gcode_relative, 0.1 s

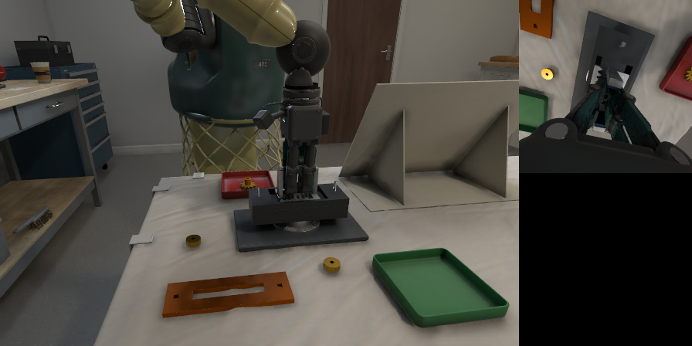R 697 -221 99, 0 0 -100, -92 38 0, 10. Base. Camera 1126 -552 334, -80 47 -37, 51 86 -1

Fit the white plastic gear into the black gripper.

G91 G1 X0.0 Y0.0 Z-1.0 A0.0 B0.0 C0.0 S0.1
